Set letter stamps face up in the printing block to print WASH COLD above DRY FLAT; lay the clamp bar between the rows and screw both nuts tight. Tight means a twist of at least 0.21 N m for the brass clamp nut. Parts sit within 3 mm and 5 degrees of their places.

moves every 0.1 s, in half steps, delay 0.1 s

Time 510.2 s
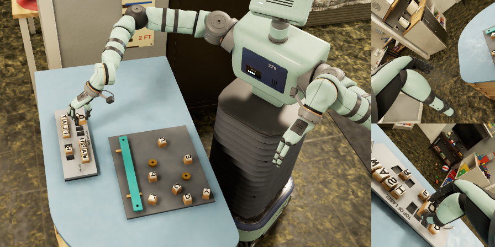C546 R428807541501600499405500467020t513521604i517554606m503555605e473748620 L590744460500600500561500579081t513510603i518411604m503410605e672732478

R499524503
R503518501
R503510503
hold
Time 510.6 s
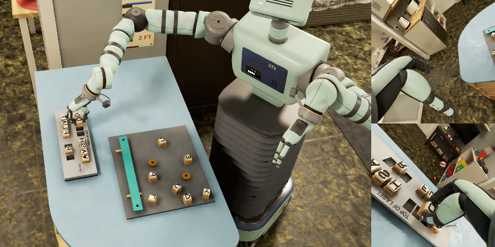C546 R426813542500600499404500471020t513521604i517554606m503555605e473751619 L590744460500600501561500579081t513510603i518411604m503410605e672732478

Rt501521493m500494498
hold
hold
hold
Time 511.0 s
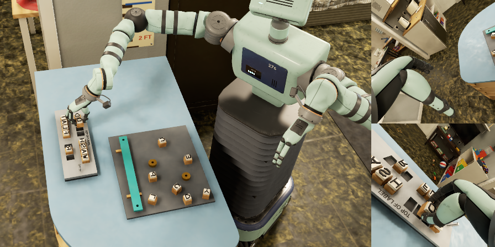C546 R426813542500600499404500471020t512521604i517554606m503555605e473751619 L590744460500600501561500579081t513510603i518411604m503410605e672732478

hold
R504496499
hold
hold
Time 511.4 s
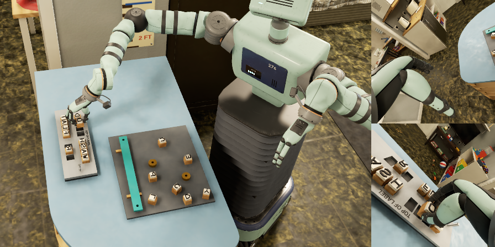C546 R426813542500600499404500471020t512521604i517554606m503555605e473751619 L590744460500600501561500579081t513510603i518411604m503410605e672732478

hold
R500500500
R497502499
R497506499
R497510499
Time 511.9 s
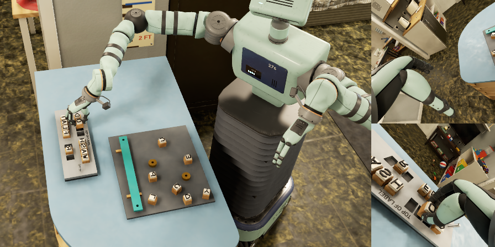C546 R426814542500600500404500471020t512521604i517554606m503555605e473752618 L590744460500600501561500579081t513510603i518411604m503410605e672732478

R500510500
R501506504
R501500504
hold
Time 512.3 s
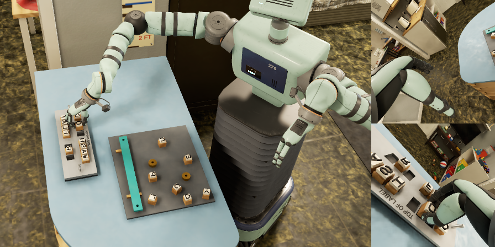C546 R425817542500600499404500471020t512522604i517554606m503555605e473753618 L590744460500600501561500579081t513510603i518411604m503410605e672732478

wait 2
R501498502
R501500502
R503500501
R503500501
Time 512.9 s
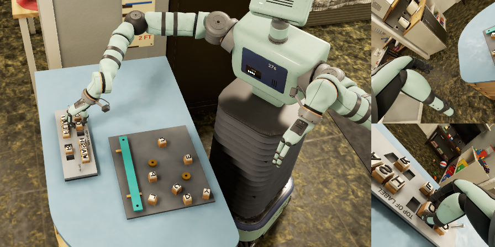C546 R425817542500600499404500471020t512521604i517554606m503555605e473753618 L590744460500600501561500579081t513510603i518411604m503410605e672732478

R503500501
R503500501
R501500502
R501500502
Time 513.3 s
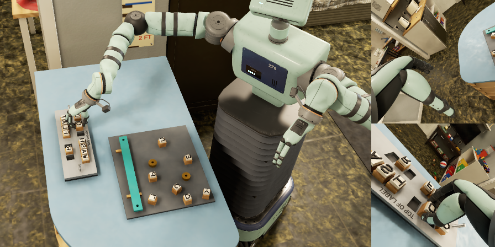C546 R425818542500600499404500471020t512521604i517554606m503555605e473754618 L590744460500600501561500579081t513510603i518411604m503410605e672732478

R501500502t503521494
hold
R501500502
hold
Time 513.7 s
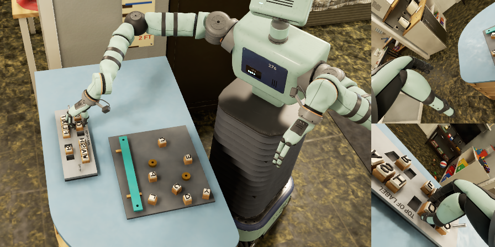C546 R425818542500600499404500471021t512521605i517554605m503555605e473754618 L590744460500600501561500579081t513510603i518411604m503410605e672732478

R503500501
hold
hold
R501498502
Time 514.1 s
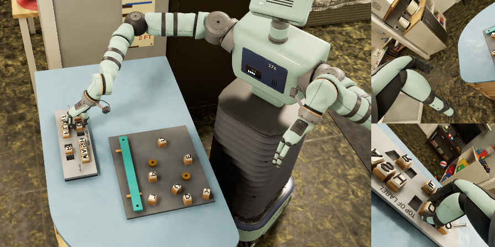C546 R425819542500600499404500471020t513521605i517554605m503555605e473754618 L590744460500600501561500579081t513510603i518411604m503410605e672732478

R501500502
R503500501
R502500499
R500500500
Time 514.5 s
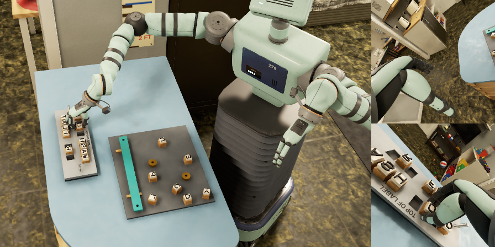C546 R425819542500600499404500471020t513521605i517554605m503555605e473754617 L590744460500600501561500579081t513510603i518411604m503410605e672732478

R501500502
hold
hold
hold
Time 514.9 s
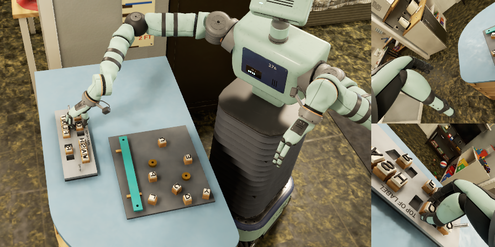C546 R425820542500600499404500471020t512521605i517554605m503555605e473755617 L590744460500600501561500579081t513510603i518411604m503410605e671732478

hold
R501498502t501511497i500492498m500497499
Rt499500500i500499500m500499500
Rt500499500i500501500m500501500
Rt500499500i500502500m500502500
Rt500499500i500502500m500503500
Rt500498500i500503500m500503500
Rt500495500i500507500m500505500
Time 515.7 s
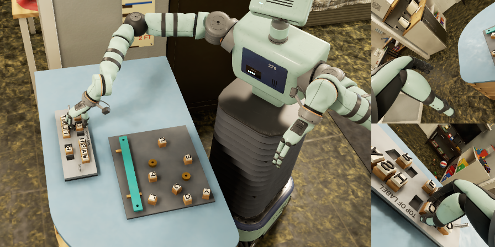C546 R425820542500600499404500471025t512518605i517556606m503556605e473755617 L590744460500600501561500579081t513510603i518411604m503410605e672732478

Rt501497500i500506500m500506500
Rt501499499
Rt500501500m501506501
Rm501506501
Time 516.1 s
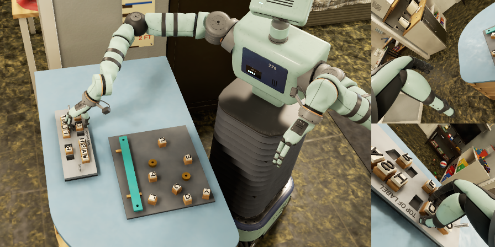C546 R425820542500600499404500471033t513515605i517562606m503559605e473755617 L590744460499600500561500579081t513510603i518411604m503410605e672732478

R500498500t500501500
R500496500m500506501
R500490500m500506501
R501484502m500506501
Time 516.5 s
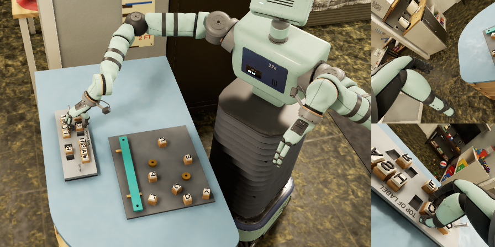C546 R425819542500600499404500471032t513516605i517562606m504561605e473755617 L590744460499600501561500579081t513510603i518411604m503410605e671732478

R501476502
R501468502
R501466504m500498500
R503472503m500496500
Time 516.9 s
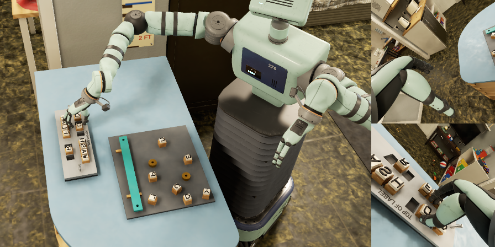C546 R425815542500600499404500471035t513517604i517562606m504566606e473752618 L589744460500600501561500579081t513510603i518411604m503410605e672732478

hold
R503494501
hold
hold
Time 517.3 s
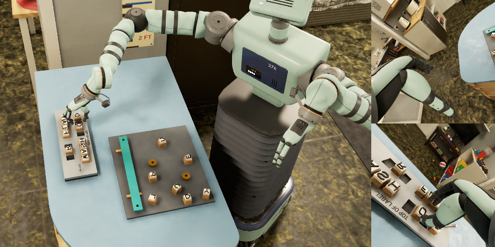C546 R425812542500600499404500471033t513517604i517562606m504563606e473751619 L590744460500600501561500579081t513510603i518411604m503410605e672732478

R503484503t500499500i500501500m500501500
R505466503t500497500i500502500m500502500
R509450501
R517440501499496498500
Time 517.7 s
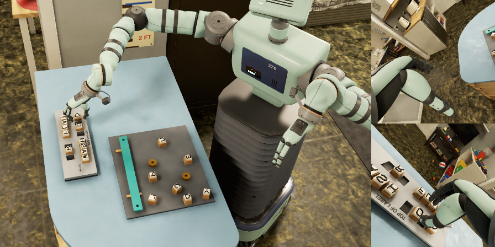C546 R426807542500600499404500471035t513515604i517564606m504564606e473750620 L590744460500600501561500579081t513510603i518411604m503410605e672732478

R541444491499490498500t500498500i500502499m500502499
R563454480500484500500t500498500
R575466472500480500500t500497500i500503500m500503500
R579476471500480500500
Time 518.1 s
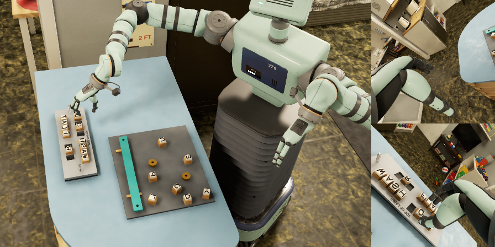C546 R436797539500600499408500462040t512513604i517565605m504566605e473745622 L590744460500600501561500579081t513510603i518411604m503410605e672732478

R581482470500480500500t500497500i500503500m500503500
R581484472499478498500
R583484471501478497500t500498500i500502500m500502500e500490481
R583484471501478497500
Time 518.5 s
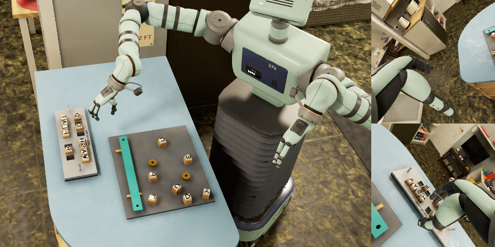C546 R452793533500600499414499449045t512511604i517568605m504568605e473743621 L590744460500600501561500579081t513510603i518411604m503410605e672732478

R583484470499478498500
R581486470500478500500
R581486472500478500500
R580484475499478498500
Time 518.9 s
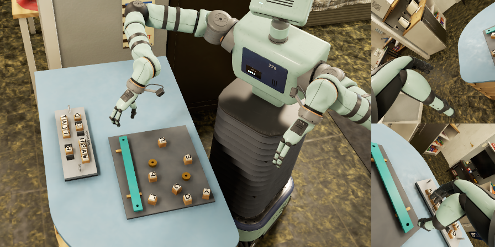C546 R472790525500600500425500434047t512510604i517570605m504569605e473741615 L590744460500600501561500579081t513510603i518411604m503410605e672732478

R572484477499480498500
R562488478499482498500
R549490482500486500500
R534492489500492500500
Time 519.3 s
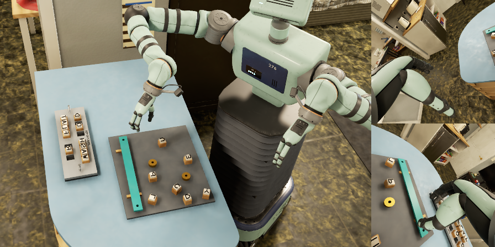C546 R488788519501600499436500424047t512510604i517570605m504569605e474741608 L590744460500600501561500579081t513510603i518411604m503410605e672732478

R518496498499496498500
hold
hold
hold
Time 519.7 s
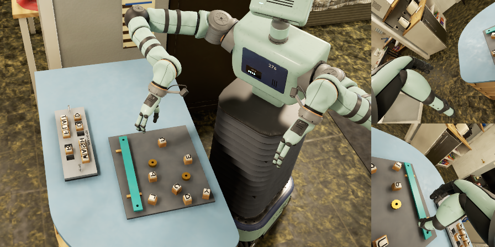C546 R491787518501600499438500422047t512510604i517570605m504569605e474741606 L590744459500600501561500579081t513510603i518411604m503410605e672732478

hold
hold
hold
R501498502
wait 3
B500501496
B500502488
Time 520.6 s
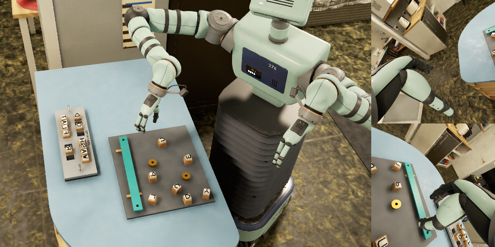C546 R491787518501600499438500422047t512510604i517570605m504569605e474741606 L590744460500600501561500579081t513510603i518411604m503410605e672732478

B500503480
B500504472
B501505464
B501507457
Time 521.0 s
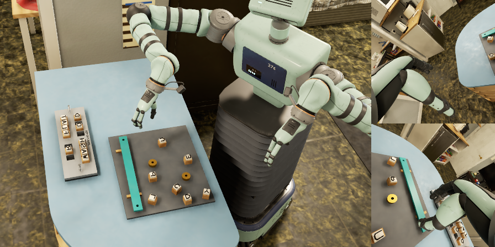C546 R487787525501600499433500426047t512510604i517570605m504569605e476741613 L583744460500600501566500575081t513510603i518411604m503410605e665732474

B500508450
B500508443
B501509438
B501511433
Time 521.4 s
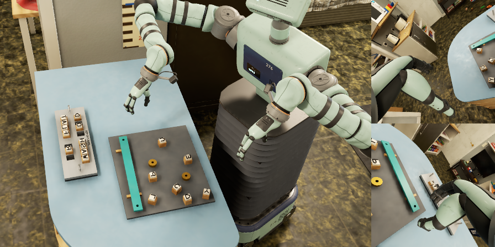C546 R480787542501600499423500437047t512510604i517570605m504569605e482741631 L564744463500600501577500564081t513510603i518411604m503410605e648732464

B501511428
B501511425
B501512423
B502512421
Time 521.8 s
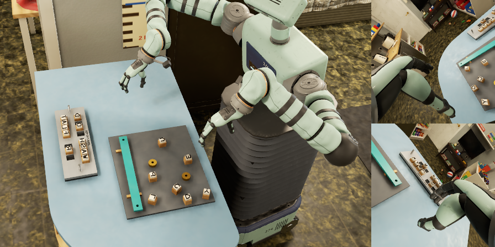C546 R474787564501600499412500453047t512510604i517570605m504569605e496741655 L542744471500600501588500548081t513510603i518411604m503410605e621732455

B502512420
B501512420
B501512421
B501512423
